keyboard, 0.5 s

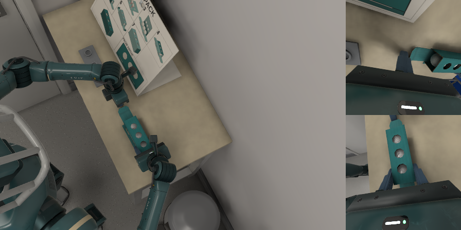R 15 1445 320, -31 77 56, 88 0 48, 49. L -80 1462 486, 10 98 -18, 49 -20 -85, 0. Base. Camera 1478, 8 95 29, 100 -8 0

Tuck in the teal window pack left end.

R> x10 L> d8 r3 s14 k3 l1
